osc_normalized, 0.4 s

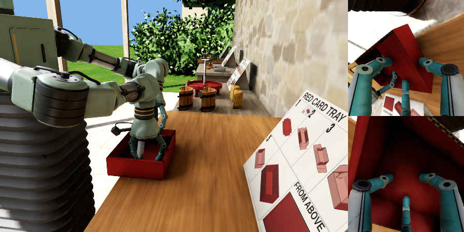R 482 -49 797, 0 0 -100, 1 100 0, 65, tips 0 -40 147, 35 20 146, -35 21 146. L 467 103 847, 0 -46 -89, 1 89 -46, 66, tips 0 40 146, 35 -22 147, -35 -21 147. Base. Camera 666 -746 1187, -13 94 -31, 99 14 1

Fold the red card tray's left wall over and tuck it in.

[0.001, -0.002, -0.001, 0.000, 0.000, 0.000, -0.03, 0.000, 0.000, 0.000, 0.006, -0.003, 0.004, 0.000, 0.000, 0.000, 0.005, -0.020, -0.114, 0.448, -0.011, -0.002, 0.07, 0.000, 0.000, 0.000, 0.000, 0.009, -0.005, 0.000, 0.000, 0.000, 0.000, 0.000, 0.000]
